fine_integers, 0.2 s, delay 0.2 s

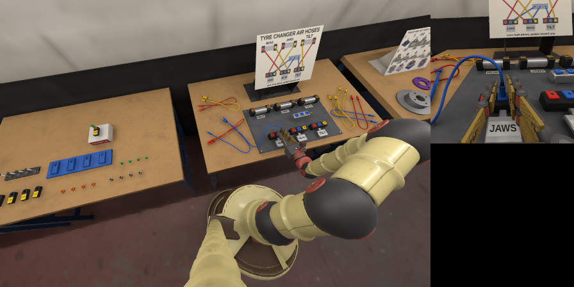R 540 -125 77, 88 40 -26, 42 -91 1, 21. Base. Camera 35 199 865, 41 8 -91, 18 -98 0
53969,-12514,7733,-22524,-5029,-17323,2074,0,0,0

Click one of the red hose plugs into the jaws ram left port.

52722,-13064,8261,-22530,-5033,-17311,2063,-3,-9,-1
